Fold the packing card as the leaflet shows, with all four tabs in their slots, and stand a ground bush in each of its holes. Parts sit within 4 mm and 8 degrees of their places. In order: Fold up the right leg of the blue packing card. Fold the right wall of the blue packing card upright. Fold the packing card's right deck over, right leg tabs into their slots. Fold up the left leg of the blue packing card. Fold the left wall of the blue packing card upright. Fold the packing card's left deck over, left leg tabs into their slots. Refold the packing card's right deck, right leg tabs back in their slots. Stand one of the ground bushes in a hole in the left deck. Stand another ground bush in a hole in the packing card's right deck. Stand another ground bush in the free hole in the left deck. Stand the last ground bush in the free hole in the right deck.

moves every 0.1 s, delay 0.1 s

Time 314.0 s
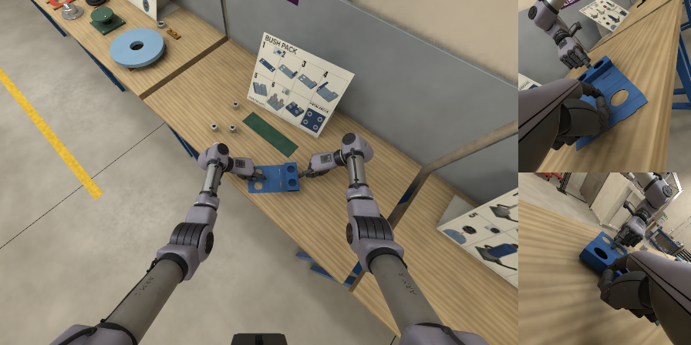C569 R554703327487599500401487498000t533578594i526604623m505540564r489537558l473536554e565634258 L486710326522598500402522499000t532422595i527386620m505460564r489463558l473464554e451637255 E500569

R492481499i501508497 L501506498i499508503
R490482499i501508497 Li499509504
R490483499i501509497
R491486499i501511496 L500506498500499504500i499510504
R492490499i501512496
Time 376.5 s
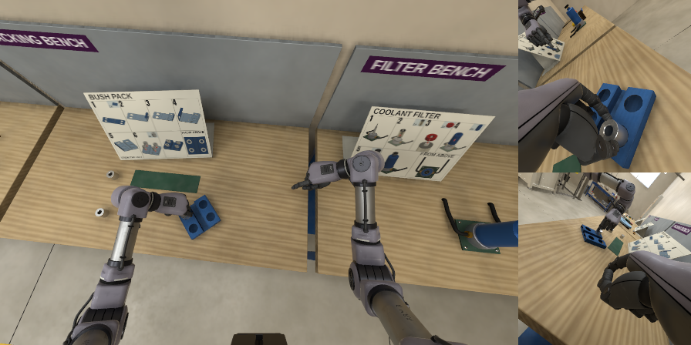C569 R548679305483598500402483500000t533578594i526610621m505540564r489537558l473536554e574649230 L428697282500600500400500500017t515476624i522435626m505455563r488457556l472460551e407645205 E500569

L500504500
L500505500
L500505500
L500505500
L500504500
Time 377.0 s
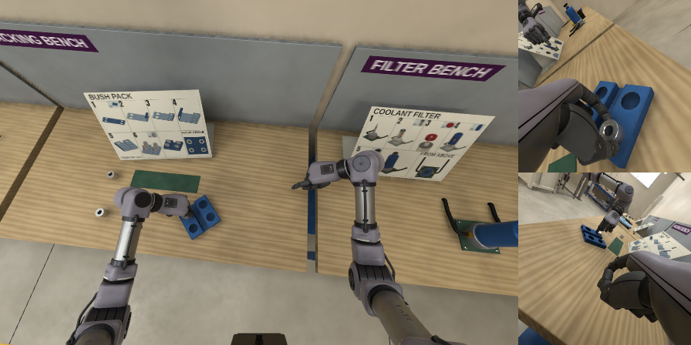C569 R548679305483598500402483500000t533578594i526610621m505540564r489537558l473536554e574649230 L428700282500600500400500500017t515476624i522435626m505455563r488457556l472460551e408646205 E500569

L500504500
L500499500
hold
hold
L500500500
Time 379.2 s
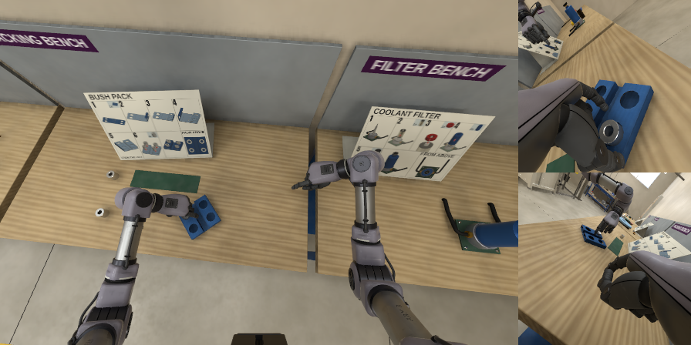C569 R548679305483598500402483500000t533578594i526610621m505540564r489537558l473536554e574649230 L428700282500600500400500500043t515492624i524412625m505456574r489460565l473462559e409646205 E500569

L500490500
L497483501500499500500
L485478504499498500500
L472478506499496500500
L460485509500494500500
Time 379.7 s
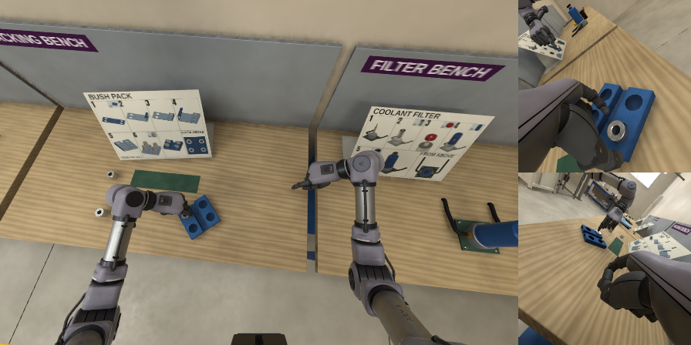C569 R548679305483598500402483500000t533578594i526610621m505540564r489537558l473536554e574649230 L424692283500600500400500498038t515490624i524417626m505457574r489460566l473462560e403643205 E500569

L453496510500493499500
L449500510500493499500
L450500510500493500500
L450501510500493501500
L450501511501493501500
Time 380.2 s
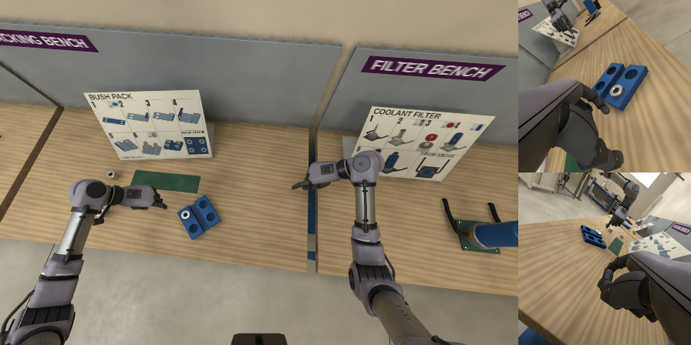C569 R548679305482598500402482500000t533578594i526610621m505540564r489537558l473536554e574649230 L398690288500600499401500485038t515490624i524417626m505457574r489460566l473462560e385630209 E500569

L451500511501493500500
L450500511500492500500
L451500511500493501500
L452502511500493501500
L453507511500493501500
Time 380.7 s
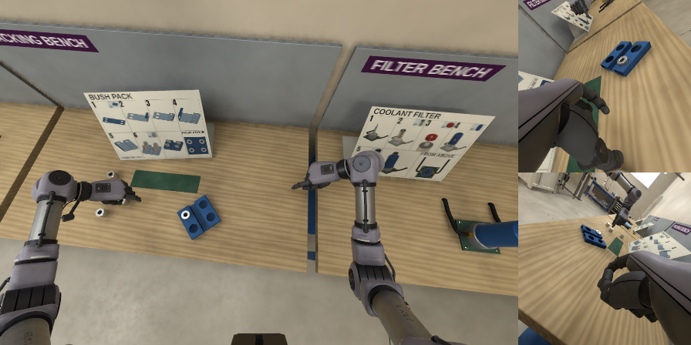C569 R548679305483598500402483500000t533578594i526610621m505540564r489537558l473536554e574649230 L371690294501600500404501472038t515490624i524417626m505457574r489460566l473462560e380623218 E500569

L462510508500495501500
L480507505
L494503502499499501500
hold
hold
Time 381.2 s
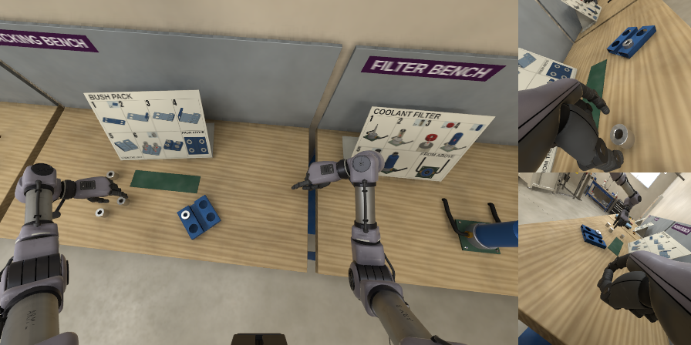C569 R548679305483598500402483500000t533578594i526610621m505540564r489537558l473536554e574649230 L358693297501600500406501465038t515490624i524417626m505457574r489460566l473462560e383620233 E500569

L501510499i500502500
L501519498t500497500i500505500
L502520499t500493500i499509500
L501515500t500490500i499511500
L500508500t500490500i499511500
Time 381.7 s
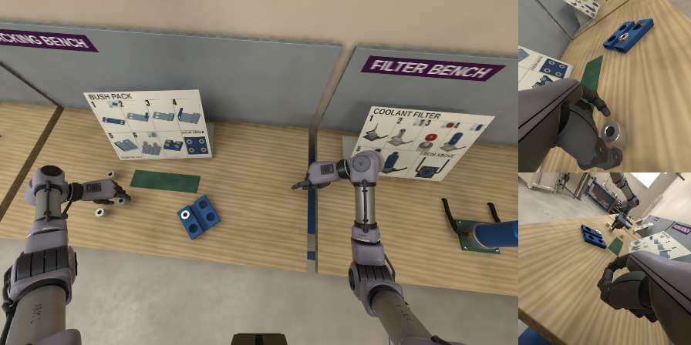C569 R548679305483598500402483500000t533578594i526610621m505540564r489537558l473536554e574649230 L359700296501600499406500465031t515486624i523424626m505457574r489460566l473462560e385621238 E500569

Lt500491500i499511500
Lt500491500i500506500
Lt500501500i500503499
L499497500t500495498i499509497m500500499r500500499l500500498
L500492500t501488497i499516495m500500497r500500497
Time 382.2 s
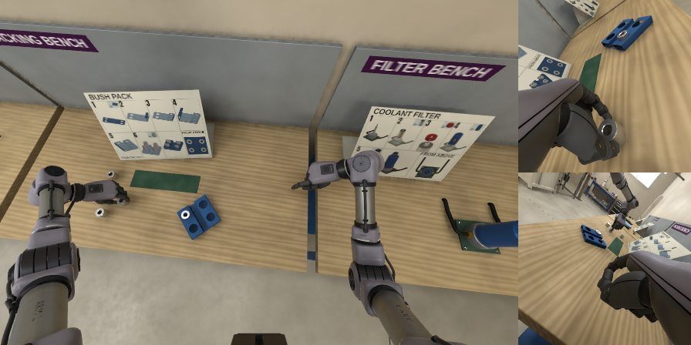C569 R548679305483598500402483500000t533578594i526610621m505540564r489537558l473536554e574649230 L359701296500600499406500465019t515478625i522433626m505457574r489460566l473462560e387621240 E500569

L501478500t502482495i499517494l500500497
L506467500m500500497r500500497
L522471499t503478494i498519493m500500497r500500497l500500498
L540484499m500500497l500500498
L550494498m500500497r500500497l500500498
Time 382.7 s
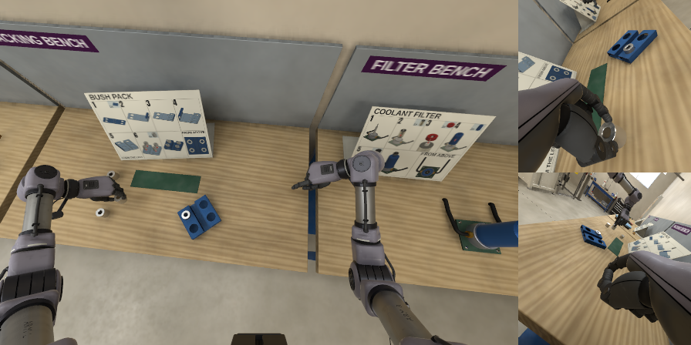C569 R548679305482598500402482500000t533578594i526610621m505540564r489537558l473536554e574649230 L365690296499600499406499466015t513476624i522436625m505456569r489460561l473462556e381621226 E500569

L550498498m500500497r500499497l500500498
L550499498
L550500499t505480495m500500497r500499498l500499498
L551500498
L551499498m500499497r500499498l500499498
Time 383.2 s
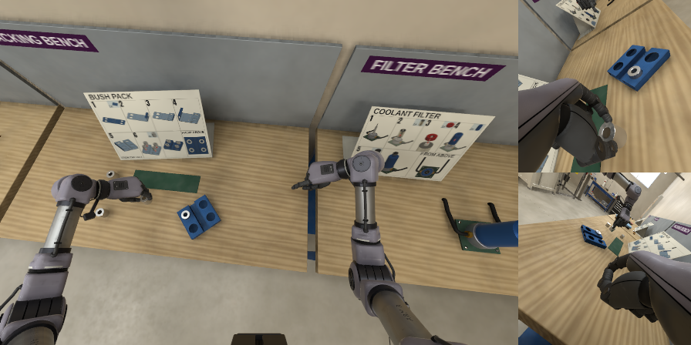C569 R548679305483598500402483500000t533578594i526610621m505540564r489537558l473536554e574649230 L392689295500600499406499465015t513476624i522436625m505456565r488459558l473462553e382626213 E500569

L550499498
L550499499
L549499499i498520493r500499499l500499499
L549499498
L550499498
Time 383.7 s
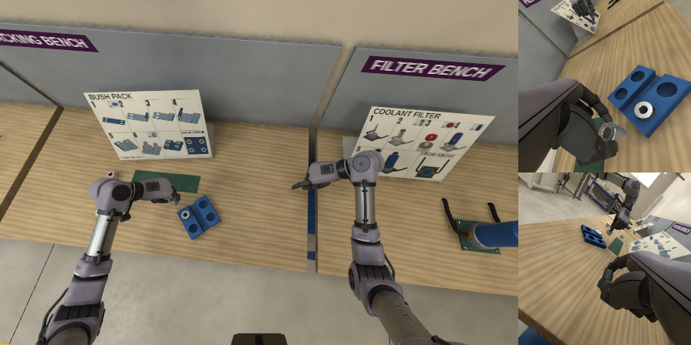C569 R548679305483598500402483500000t533578594i526610621m505540564r489537558l473536554e574649230 L419688294500600500406500465015t514476624i522436625m505455563r488458556l472461551e396639208 E500569

L549501498
L545505498
L537509499
L521510500
L506509500
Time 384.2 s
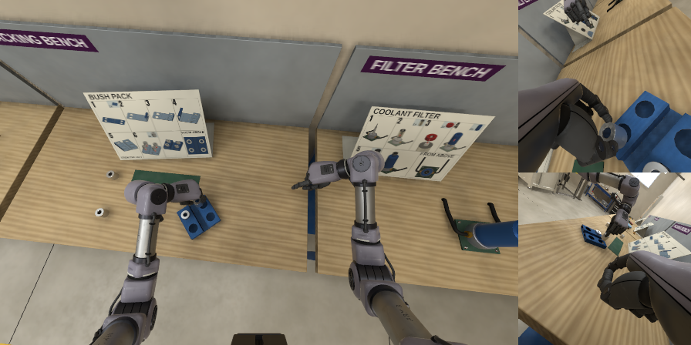C569 R548679305483598500402483500000t533578594i526610621m505540564r489537558l473536554e574649230 L442691293500600499406500465015t514476624i522436625m505455563r488457555l472460551e422651208 E500569

L499506500
hold
hold
hold
hold
L502500501t505479494
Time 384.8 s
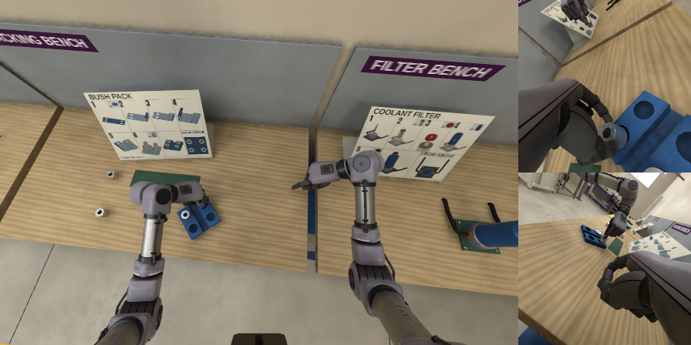C569 R548679305483598500402483500000t533578594i526610621m505540564r489537558l473536554e574649230 L443694293500600499406500465015t514476624i522436625m505455563r488457555l472460551e425652208 E500569

L504500501
L504501501
L502503501
L500504501
L500504500
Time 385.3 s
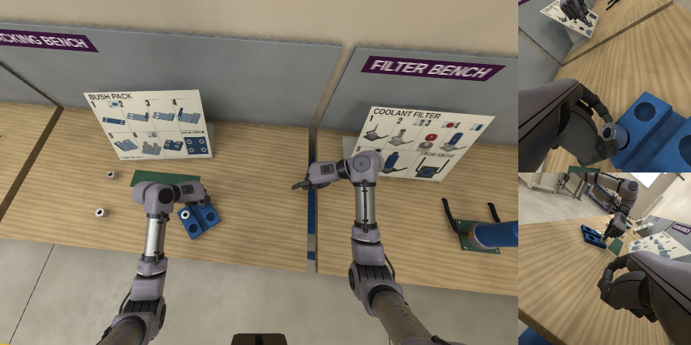C569 R548679305483598500402483500000t533578594i526610621m505540564r489537558l473536554e574649230 L444695293500600499406500465016t515476624i522436626m505455563r488457555l472460551e427652209 E500569

L500505500
L500506500
L500505500
L500505500
L500505500
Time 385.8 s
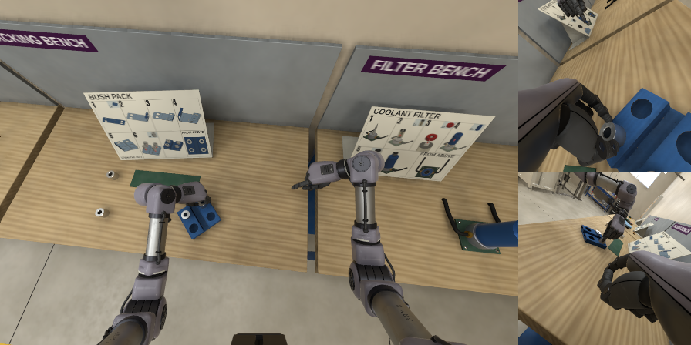C569 R548679305483598500402483500000t533578594i526610621m505540564r489537558l473536554e574649230 L444698293500600499406500465016t515476624i522436626m505455563r488457555l472460551e428652209 E500569

L500505501
L500505501
L500505500
hold
L500499500
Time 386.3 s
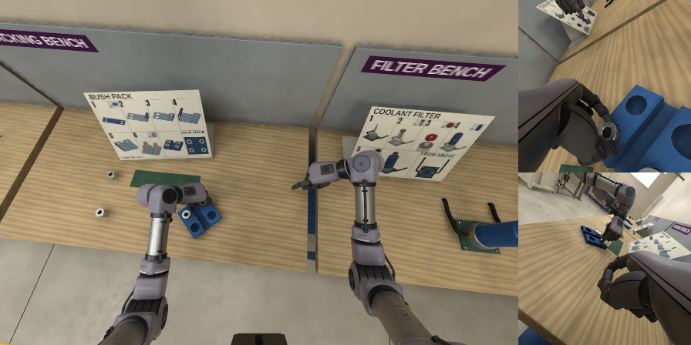C569 R548679305483598500402483500000t533578594i526610621m505540564r489537558l473536554e574649230 L444700293500600500406500465016t515476624i522436625m505455563r488457555l472460551e428652209 E500569

hold
hold
hold
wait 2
L500501500t503484497i499515495
Lt501495499i500505498
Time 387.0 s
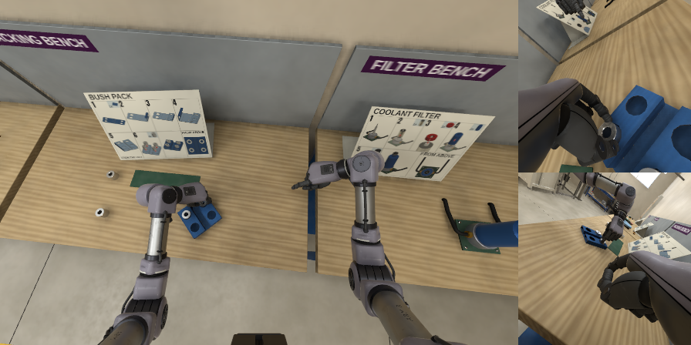C569 R548679305483598500402483500000t533578594i526610621m505540564r489537558l473536554e574649230 L444700293500600499406500465016t515476624i522436625m505455563r488457555l472460551e428652209 E500569

Lt500501500i500499500
hold
Li500499500
Lt500501500
Lt500503500i500497500
Lt500507500i501491500m500501503r500501503l500501502
Lt500509500i501488500m500501507r500501505l500501504
